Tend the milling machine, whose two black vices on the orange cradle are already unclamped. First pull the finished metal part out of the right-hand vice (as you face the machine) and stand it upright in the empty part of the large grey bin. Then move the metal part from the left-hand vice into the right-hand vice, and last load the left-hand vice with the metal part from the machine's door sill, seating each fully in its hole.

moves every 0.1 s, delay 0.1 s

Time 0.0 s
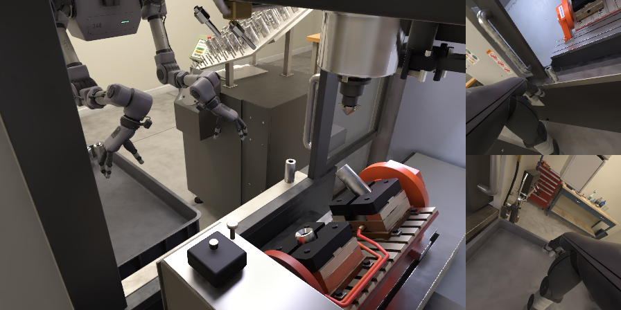C531 R409654489509600498417507444096t515488623i526605624m505606625r484606622l460602603e360612555 L495664563506599491402507516096t515512623i526395624m505394625r484394622l460398603e424621642

hold
L501496497
L503489492499500500500
L504481484498500501500
L504474476497500502500
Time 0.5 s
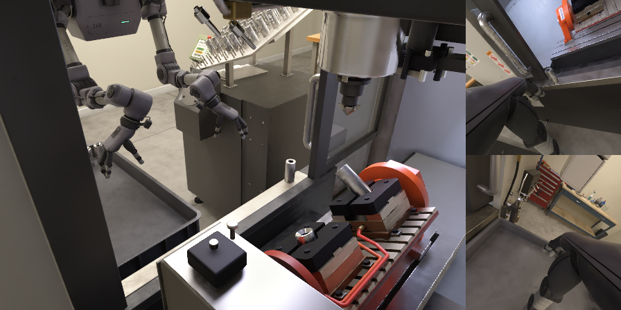C531 R409654489509600498417507444096t515488623i526605624m505606625r484606622l460602603e360612555 L496660560505599490402507516096t515512623i526395624m505394625r484394622l460398603e425620639

L499475468499501504500
L492481462501502507500
L486490463503503510500
L482499470504503510500
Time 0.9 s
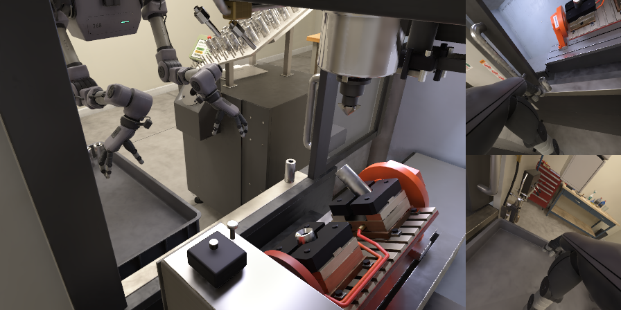C531 R409654489509600498417507444096t515488623i526605624m505606625r484606622l460602603e360612555 L493652546496599491402498518096t515512623i526395624m505394625r484394622l460398603e430613626

L482504479505503508500
L484505486504503506500
L490504492503502504500
L495502497501501502500
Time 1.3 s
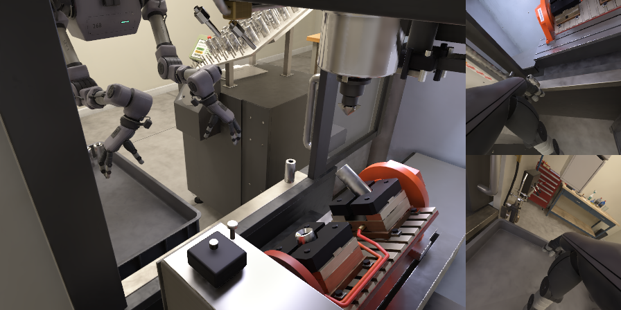C531 R409654489509600498417507444096t515488623i526605624m505606625r484606622l460602603e360612555 L487654539487599496403488521096t515512623i526395624m505394625r484394622l460398603e430609620

hold
hold
hold
R500500499
R497499496498501500500
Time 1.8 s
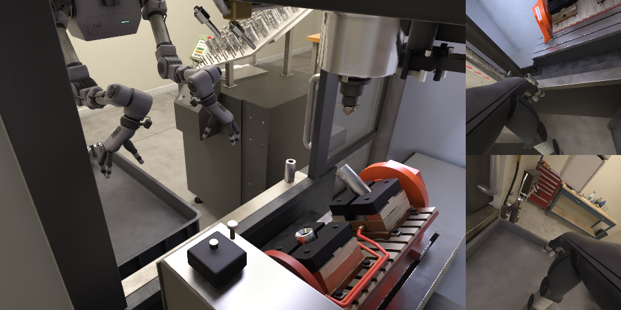C531 R409654489509600498417507444096t515488623i526605624m505606625r484606622l460602603e360612555 L486654539486599497403487522096t515512623i526395624m505394625r484394622l460398603e431608620

R493499491494503500500
R488498485490506500500
R484496479487508500500
R479493473483510499500
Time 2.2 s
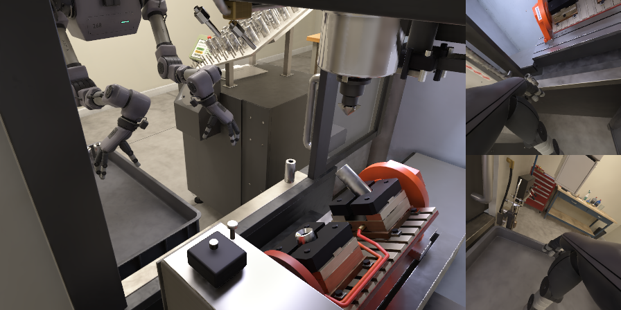C531 R405653483509599485413500450096t515488623i526605624m505606625r484606622l460602603e358613555 L486654539486599497403487522096t515512623i526395624m505394625r484394622l460398603e431608620

R475490468478511499500 L500500499
R470486464474512498500
R467480461471512498500
R464474460468511497500
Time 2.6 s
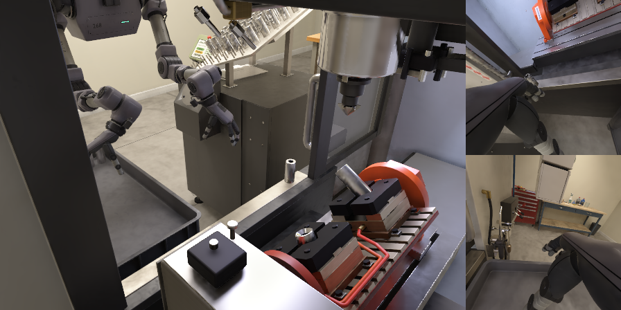C531 R393647467506587452406489467096t515488623i526605624m505606625r484606622l460602603e352615554 L486654539486599497403487522096t515512623i526395624m505394625r484394622l460398603e431608620

R461466460464510496500
R459458461460508495500
R461451465457505494500
R463443469455501494500
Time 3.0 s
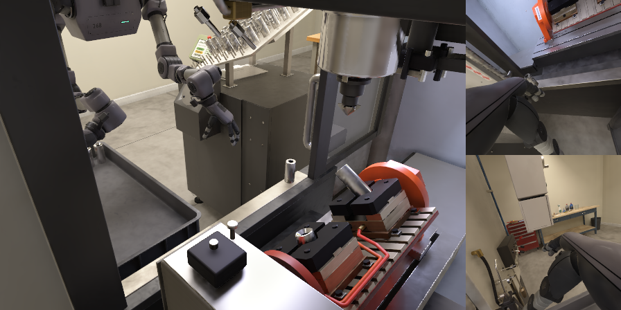C531 R379632452504556417403483484096t515488623i526605624m505606625r484606622l460602603e344616553 L486654539486599497403487522096t515512623i526395624m505394625r484394622l460398603e431608620

R467437475454497494500
R472431482454491495500
R478426489454484497500
R486423495455477501500
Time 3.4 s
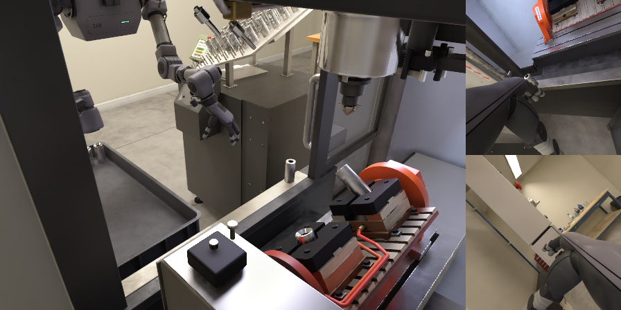C531 R366599441517487402403482485096t515488623i526605624m505606625r484606622l460602603e327617551 L487654539486599497403487522096t515512623i526395624m505394625r484394622l460398603e431608620

R496422502458469507500
R508425509463461515500
R520438516472456524500
R529455522481455532500
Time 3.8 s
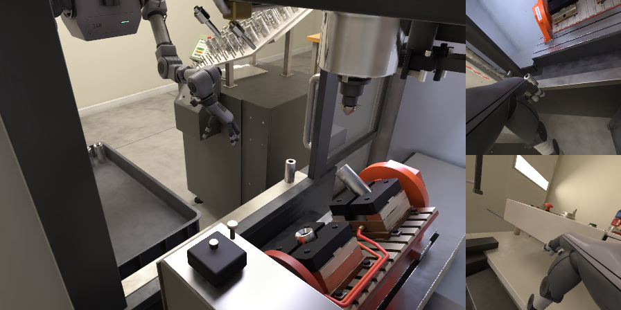C531 R369571444559452434420456460096t515488623i526606624m505606625r484606622l460602603e312614547 L486654539486599497403487522096t515512623i526395624m505394625r484394622l460398603e431608620

R533477525492458537500
R533496526502463542500
R526513522510471544500e451451483
R516524517514481545500e458448484
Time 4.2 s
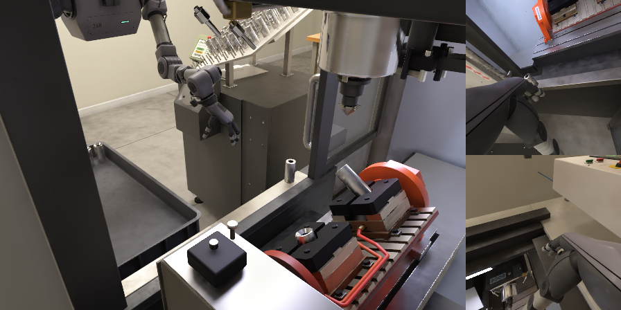C531 R383565456598492484484427434096t515488623i526606624m505606625r484606622l460602603e289599540 L486654539486599497403487522096t515512623i526395624m505394625r484394622l460398603e431608620

R505530510516492545500
R495530502515501543500
R487525496513510539500
R481516492508516534500
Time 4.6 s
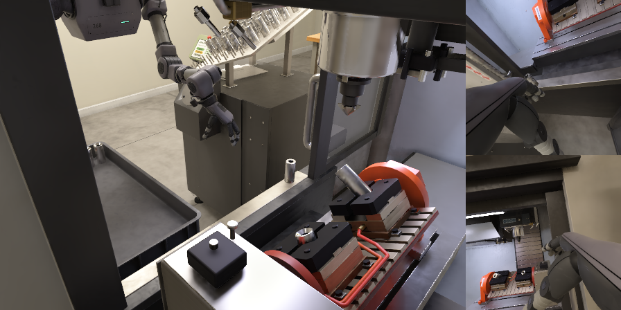C531 R384579460585552498529448420096t515488623i526606624m505606625r484606622l460602603e275578533 L486654539486599497403487522096t515512623i526395624m505394625r484394622l460398603e431608620

R478506488503521529500e490443486
R478495486498523522500e496448486
R481486487493523516500e501451487
R485478490489521511500
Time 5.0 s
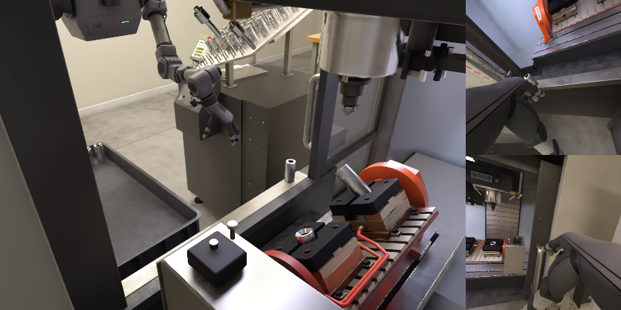C531 R373580453554580474517459410096t515488623i526606624m505606625r484606622l460602603e270551526 L486654539486599497403487522096t515512623i526395624m505394625r484394622l460398603e431608620

R491472493487518507500
R496467496485516503500
R500466499483513500500
R503468503484509497500
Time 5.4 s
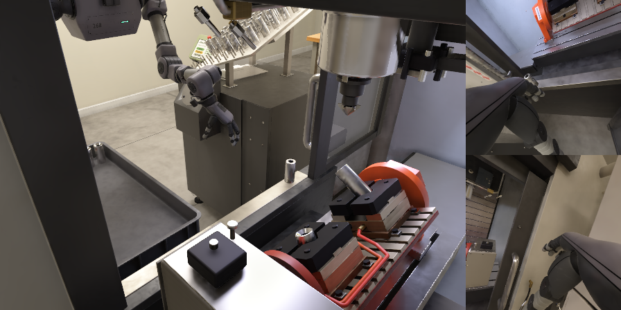C531 R370569450541576450501444417096t515488623i526606624m505606625r484606622l460602603e273537523 L486654539486599497403487522096t515512623i526395624m505394625r484394622l460398603e431608620

R505471506485506496500
R507474507487504495500
R507477507489502495500
R506482507491501496500
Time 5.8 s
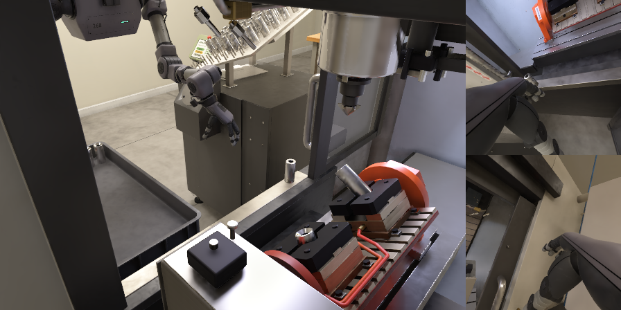C531 R373557452540561432491429430096t515488623i526606624m505606625r484606622l460602603e277526521 L486654539486599497403487522096t515512623i526395624m505394625r484394622l460398603e431608620

R505487506494501497500
R504492503496500498500
hold
R500500500
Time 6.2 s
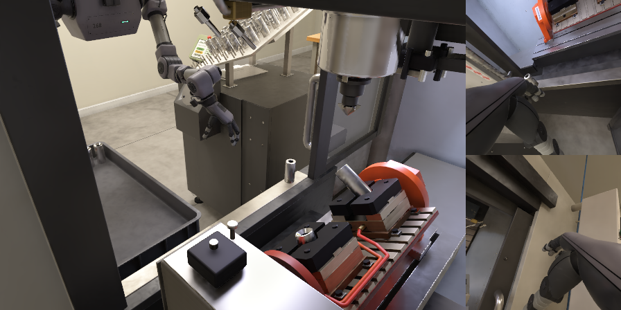C531 R374552454542554427488424436096t515488623i526606624m505606625r484606622l460602603e280522520 L486654539486599497403487522096t515512623i526395624m505394625r484394622l460398603e431608620

hold
hold
R500502500 L500502500
R500508500e500508500 L500508500e501508500
R500516500e500517500 L500515501e501516500
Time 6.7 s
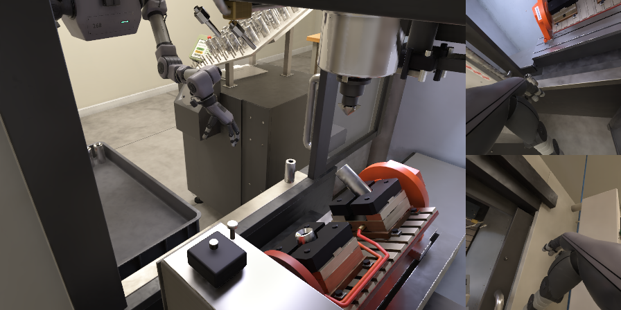C531 R374552454542554427488424436096t515488623i526606624m505606625r484606622l460602603e280522520 L486655539486599497403487522096t515512623i526395624m505394625r484394622l460398603e431608620

R500521500e499522500 L500520501e501522500
R500519500e500520500 L500519500e501520500
R500512500e500514500 L500513499e501514500
hold
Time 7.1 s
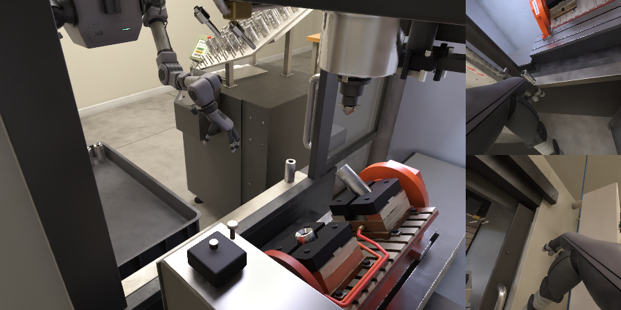C531 R374560454542554427488424436096t515488623i526606624m505606625r484606622l460602603e280529520 L486662539486599497403487522096t515512623i526395624m505394625r484394622l460398603e431616620

hold
L500500500
hold
hold
B501499502
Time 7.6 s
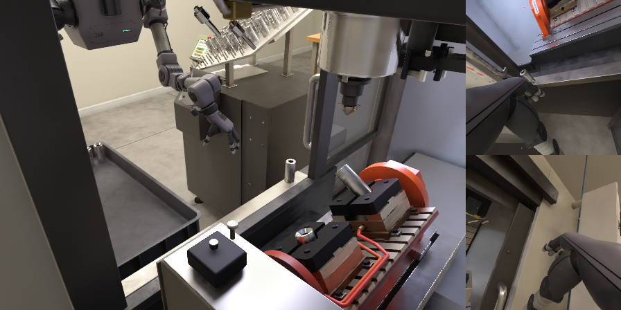C531 R374560454542554427488424436096t515488623i526606624m505606625r484606622l460602603e280531520 L486663539486599497403487522096t515512623i526395624m505394625r484394622l460398603e431617620

B504497509
B509493520
B514489532
B520484543
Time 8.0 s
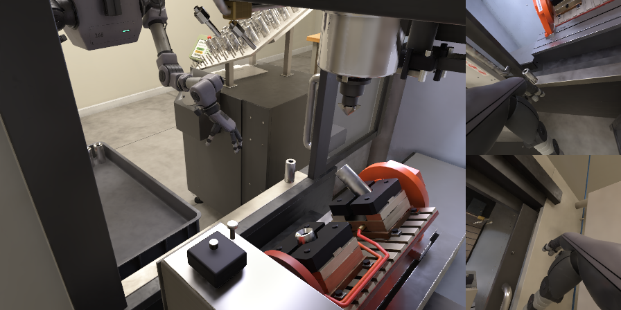C531 R381561452545554429490424436096t515488623i526606624m505606625r484606622l460602603e283531516 L490663541486599496402487518096t515512623i526395624m505394625r484394622l460398603e431617619

B524481553
B529478562
B532476569
B535474575
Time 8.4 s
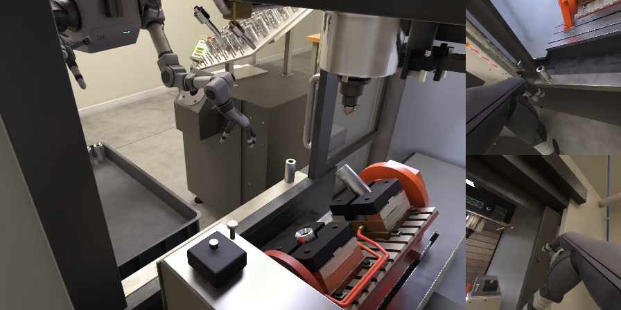C531 R411561444555554437500424435096t515488623i526606624m505606625r484606622l460602603e303530494 L505663549487599494401487503096t515512623i526395624m505394625r484394622l460398603e434617618

B537473579
B538473582
B539472583
B538472582
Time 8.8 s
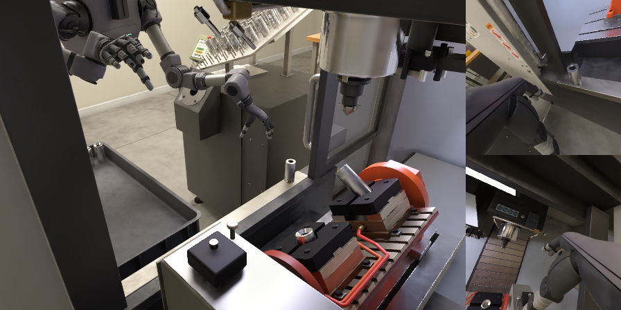C531 R457560442568554451515424437096t515488623i526606624m505606625r484606622l460602603e339530467 L525663566489599491403487480096t515512623i526395624m505394625r484394622l460398603e440617616

B537473580
B536474578
B533476571
B530478565
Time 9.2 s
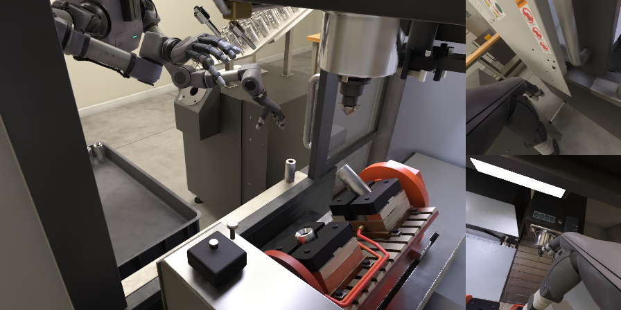C531 R501560450577554467529424442096t515488623i526606624m505606625r484606622l460602603e382530448 L540663586491599489410487459096t515512623i526395624m505394625r484394622l460398603e446617616

B526480557
B521483547
B516487536
R499501500 B511491525
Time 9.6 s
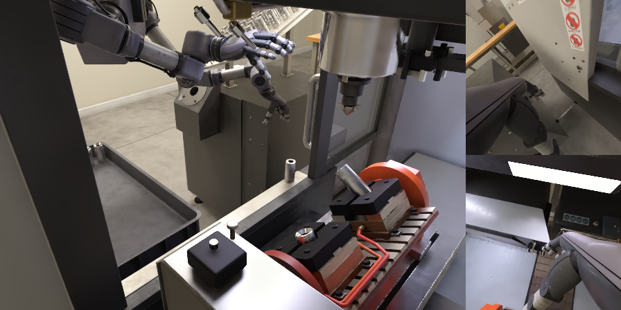C531 R532560462582554480538424448096t515488623i526606624m505606625r484606622l460602603e420530439 L547663602493599488418487444096t515512623i526395624m505394625r484394622l460398603e450617617

B506496513
hold
hold
hold
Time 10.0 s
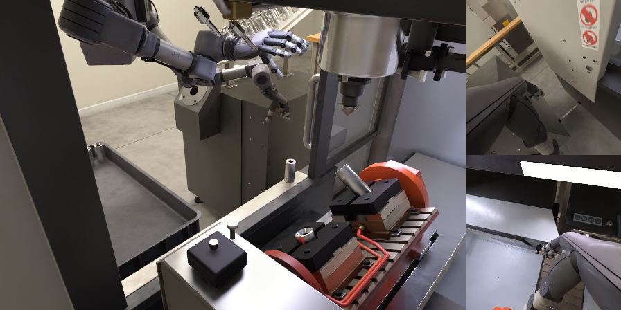C531 R536561465582554482539424448096t515488623i526606624m505606625r484606622l460602603e424531439 L548663605493599488419487443096t515512623i526395624m505394625r484394622l460398603e451617618

hold
hold
hold
R500500498
R501500490499502501500
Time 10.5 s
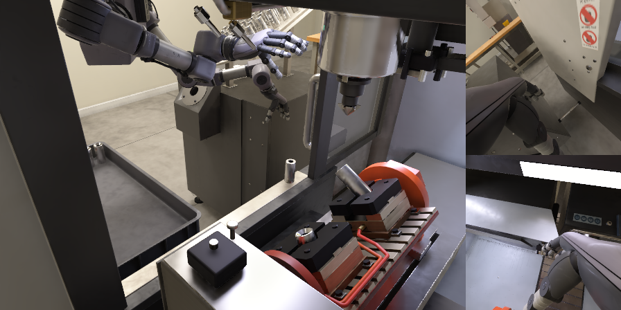C531 R536560465582554482539424448096t515488623i526606624m505606625r484606622l460602603e424531439 L548663605493599488419487443096t515512623i526395624m505394625r484394622l460398603e451617618

R502500475497505502500
R502501458496508504500
R501504443495511506500
R498510432495513508500
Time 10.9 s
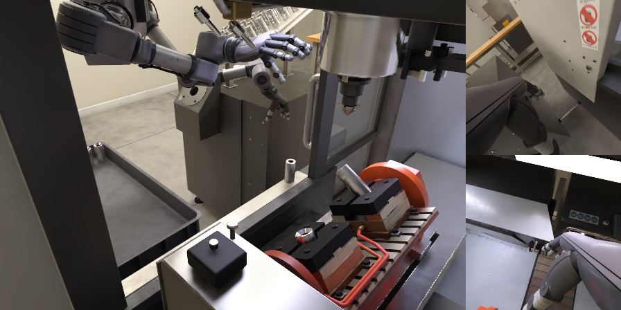C531 R537561452578557474538423448096t515488623i526606624m505606625r484606622l460602603e421536437 L548663605493599488419487443096t515512623i526395624m505394625r484394622l460398603e451617618

R495518426496513510500
R491529425498512512500
R489540428499510514500
R488550435501508515500e495561508
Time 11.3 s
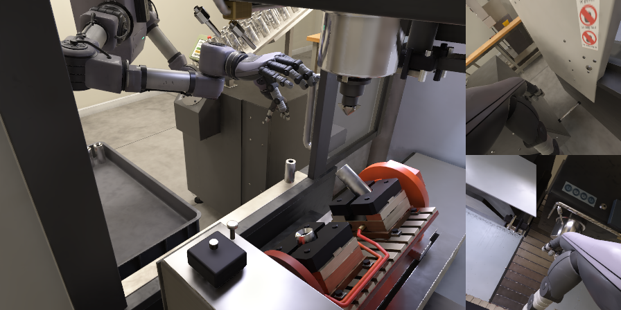C531 R534570422563566459541427445096t515488623i526606624m505606625r484606622l460602603e414555436 L548663605493599488419487443096t515512623i526395624m505394625r484394622l460398603e451617618

R489558446502506515500e498557513
R492561459503503514500
R495561472504500513500
R498552484503498510500
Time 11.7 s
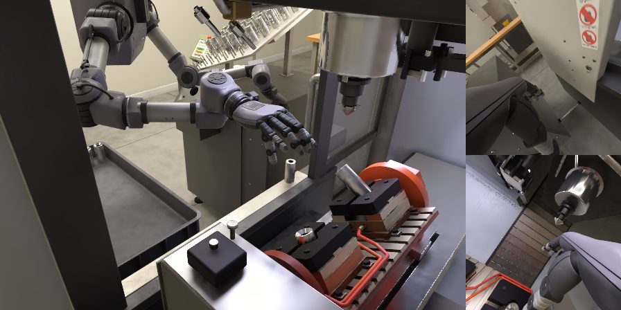C531 R530594401545579458552439440096t515488623i526606624m505606625r484606622l460602603e413578440 L548663605493599488419487443096t515512623i526395624m505394625r484394622l460398603e451617617

R500543491502498508500
R501529497502499505500
R501515500
R500505500500500501500
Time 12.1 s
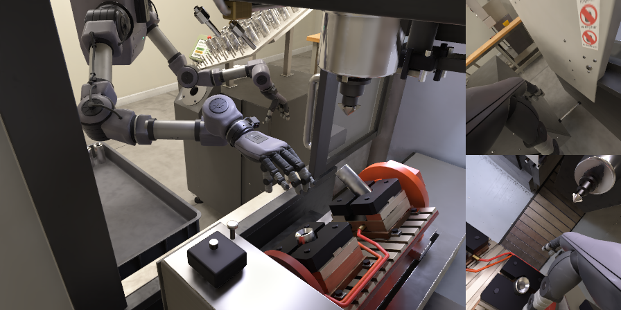C531 R529610398537585462559447439096t515488623i526606624m505606625r484606622l460602603e416591447 L548663605493599488419487443096t515512623i526395624m505394625r484394622l460398603e451617617

hold
hold
hold
R503506496t500503501i500497501m500497500r500497500l500498501
R507514492t500506501i499494501m500493500r501493500l501495502
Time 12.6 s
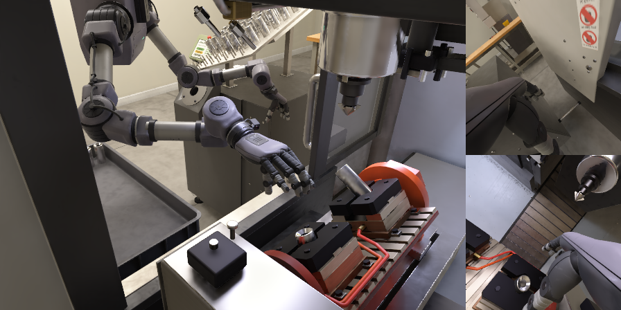C531 R529611398537585462559447439096t515488623i526605625m505606625r484606622l460602603e417593448 L548663605493599488419487443096t515512623i526395624m505394625r484394622l460398603e451617618

R510523488t500509501i499491501m500490500r501491500l501493503
R512528486500499499500t500510500i499490500m500489500r501490500l501494503
R513531485t500511500i499490500m500489500r501490500l501495503
R513529485t500511500i499490500m500489500r501489500l502493503
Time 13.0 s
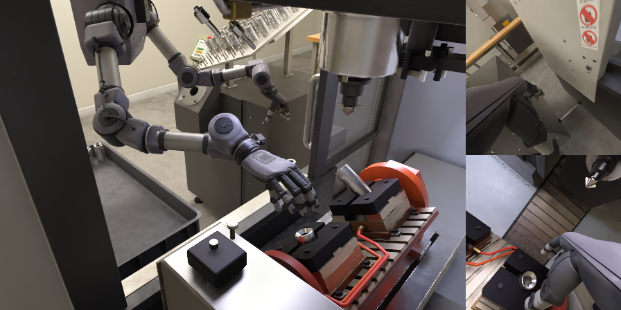C531 R534622392538585463560447440077t515500624i525592626m505593625r485594622l462594607e426601456 L548663605493599488419487443096t515512623i526395624m505394625r484394622l460398603e451617617

R511524488t500511500i499490500m500489500r501489500l502493502
R508518492t500502500i500495500m500494500r501494500l502492501
R505514494t500510500i500497500m500498500r500495500l502492501
R504510496t500501500m500499500r500499500l500499500
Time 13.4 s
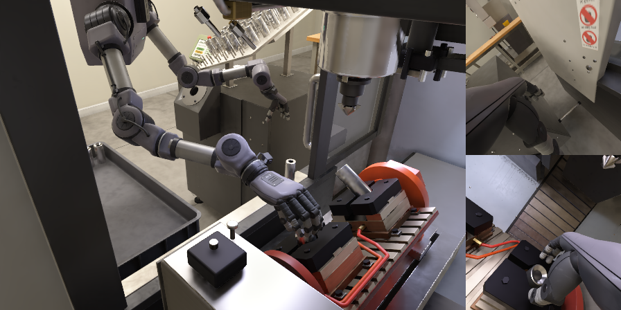C531 R538630389538585463560447440060t515508624i524584626m505583625r486584622l464585609e433603460 L548663605493599488419487443096t515512623i526395624m505394625r484394622l460398603e451617617

R503505497t500504500i500496500m500496500r500496500l500498500
Rt500501500i500499500m500499500l501497500
Rt501517498i499492499m500496499
Rt500501500i500499500m500499500l500499500
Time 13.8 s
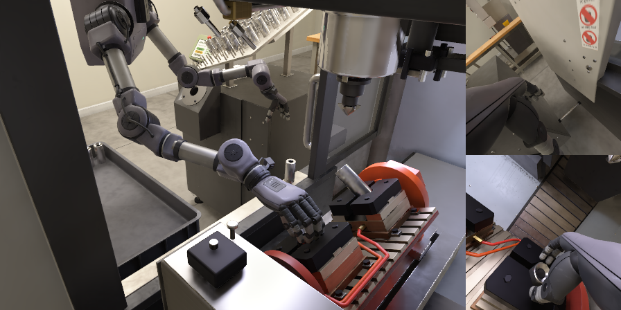C531 R539631388538585463559447440050t515516624i524581626m505581625r486580622l465581609e436603462 L548663605493599488419487443096t515512623i526395624m505394625r484394622l460398603e451617617

Rt500504500i500496500m500497500l500499500
Rt499493500i500501500m500500501
Rt499498500i500496500m500497500r500496500l501497500
Ri500495500m500495500r500495500l501496500
Rr500495500l501496500
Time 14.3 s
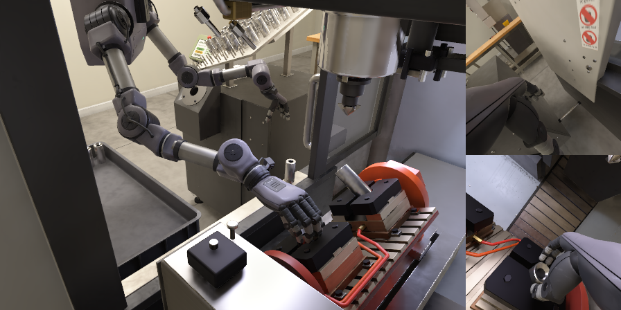C531 R539631388538585463559447440047t515516624i523578625m505579625r486579622l465579609e436603462 L548663605493599488419487443096t515512623i526395624m505394625r484394622l460398603e451617617

Ri500495500m500495500r500495500l501496500
Ri500495500m500495500r500495500l501496500
Ri500495500m500495500r500495500l501496500
Ri500499500m500495500r500495500l501495500
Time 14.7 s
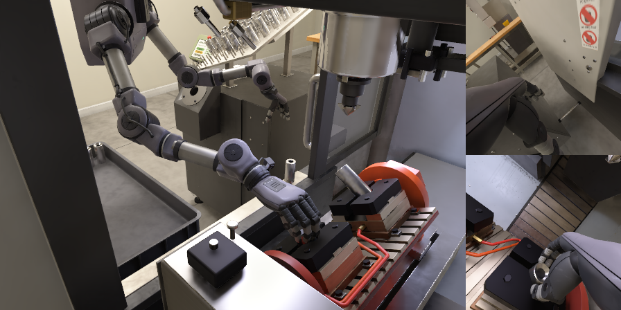C531 R539631388538585463559447440041t515516624i523571625m505572625r487572622l466574609e436603462 L548663605493599488419487443096t515512623i526395624m505394625r484394622l460398603e451617618

Rt501504500i500498500m500499500r501494500l501494500
Rt501516498i499492498m500497499l501495500
Rt502528493i499486496m500494497
Rt503534489i498481494m500491497
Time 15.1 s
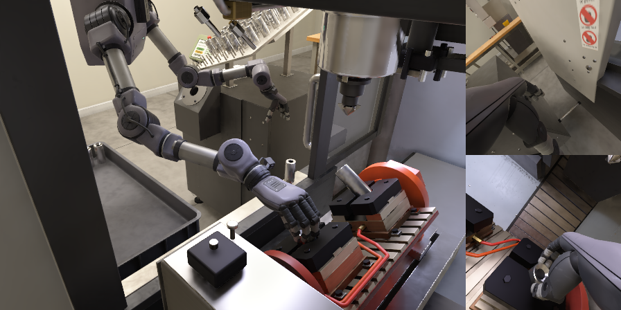C531 R539631388538585462559447440035t515520624i522569626m505571626r488566622l468568609e436603462 L548663605493599488419487443096t515512623i526395624m505394625r484394622l460398603e451617617

Rm500490496l500499500
Rt504533488i498478493m500487496r500498500l501497500
Rr500497500l501496500
hold
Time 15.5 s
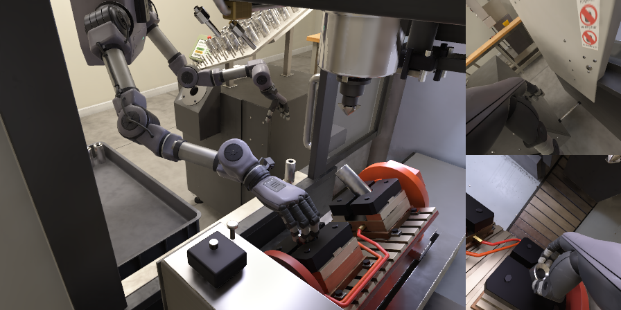C531 R539631388538585463559447440032t515523624i522569625m505571625r488564622l468565609e436603462 L548663605493599488419487443096t515512623i526395624m505394625r484394622l460398603e451617618

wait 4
R499500499
hold
hold
hold
R496492502
R493484506
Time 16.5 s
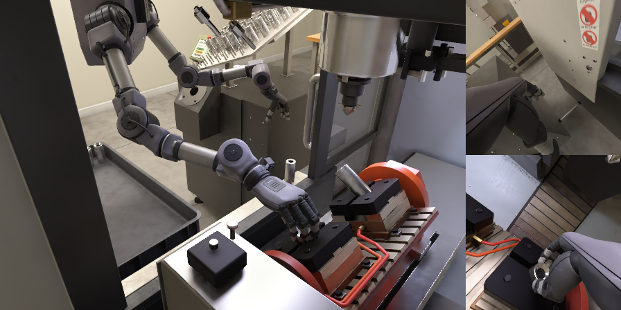C531 R538631388538585463559447440032t515523624i522569626m505571626r488562622l469563609e435603461 L548663605493599488419487443096t515512623i526395624m505394625r484394622l460398603e451617618

R489473510
R487468513
R485465515
R485466516
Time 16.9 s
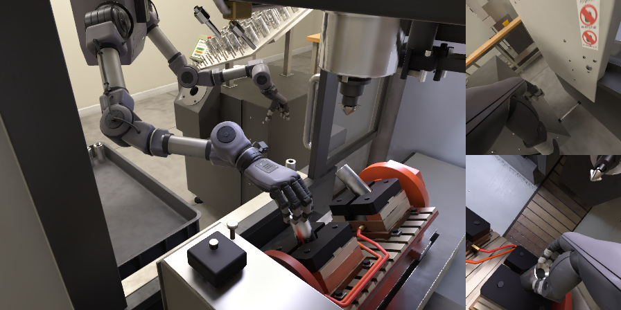C531 R534621392538585462559447440032t515523624i522569626m505571626r488562622l469563609e427601456 L548663605493599488419487443096t515512623i526395624m505394625r484394622l460398603e451617618

R484476524501502501500
R482489533502505501500
R481508540502508502500
R481522543503510502500
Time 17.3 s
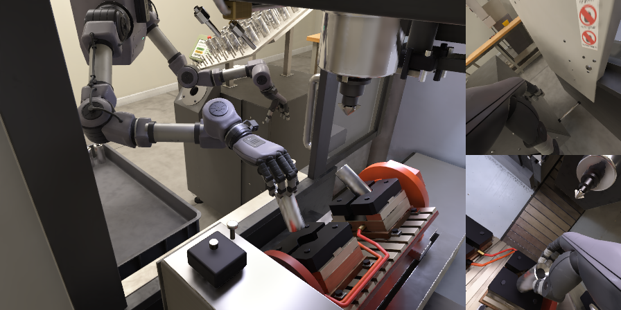C531 R527613403535585462557448436032t515523624i522569626m505571626r488562622l469563609e415594448 L548663605493599488419487443096t515512623i526395624m505394625r484394622l460398603e451617618

R482530545503512502500
R483530544503512502500
R483531544503511502500
R482530543503511502500
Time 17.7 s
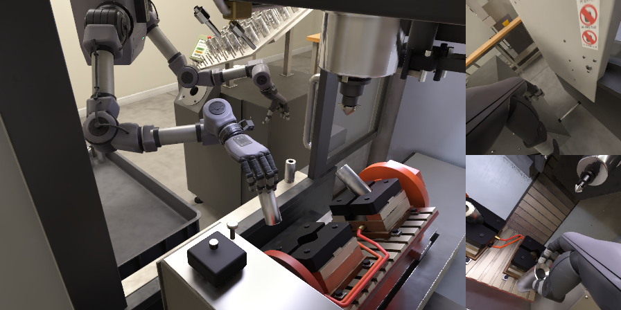C531 R518626423526588460546452425032t514523624i522569626m505571626r488562622l469563609e413611461 L548663605493599488419487443096t515512623i526395624m505394625r484394622l460398603e451617618

R479530543503511503500
R476529543504510503500
R473528541504509503500
R469526538505508503500
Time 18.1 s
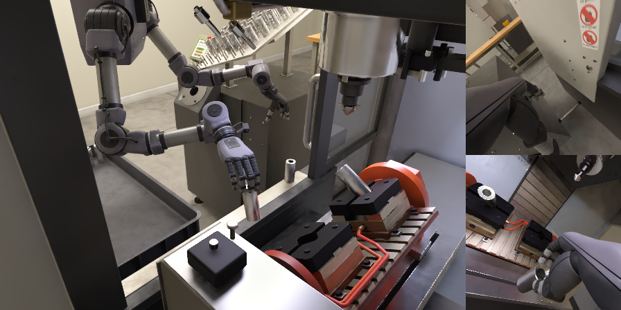C531 R509637438518590461537457418032t514523624i522569626m505571626r488562622l469563609e411621475 L548663605493599488419487443096t515512623i526395624m505394625r484394622l460398603e451617617

R465524537506508502500
R461522533506507502500
R458520530507505503500
R456518527507504503500
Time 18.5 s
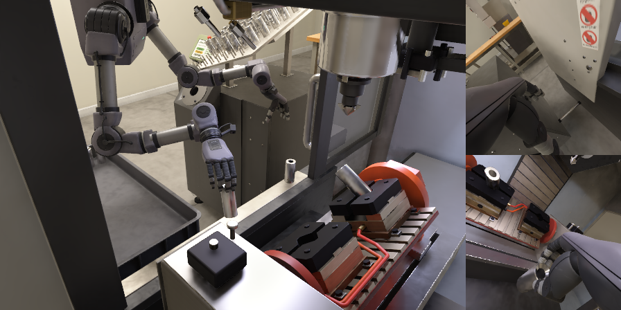C531 R494647452512594467530465411032t514523624i522569626m505571626r488562622l469563609e403629488 L548663605493599488419487443096t515512623i526395624m505394625r484394622l460398603e451617618

R452516525507503503500
R451514522508502503500
R449513520508501503500
R448512519508501503500
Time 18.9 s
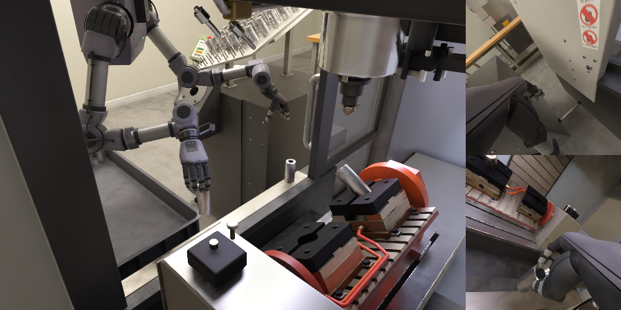C531 R472654463507597478527477407032t514523624i522569626m505571626r488562622l469563609e381628495 L548663605493599488419487443096t515512623i526395624m505394625r484394622l460398603e451617618

R448512520509501503500
R450511519509501502500t505532489m500486495
R449512519508501502500
R448514518508502502500
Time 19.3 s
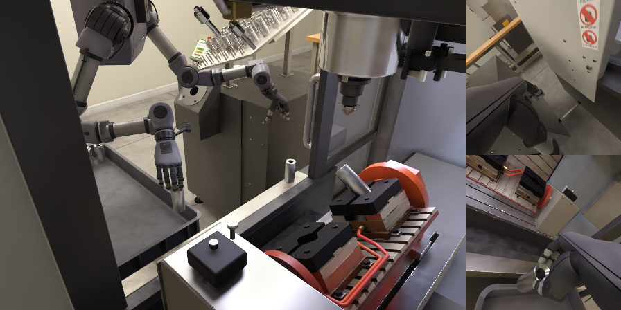C531 R451659471504599489527488404032t515523624i522569626m505571626r488562622l469563609e360619498 L548663605493599488419487443096t515512623i526395624m505394625r484394622l460398603e451617618

R451520518508501503500
R458527515507501502500
R469538511505501502500
R479545508503501501500
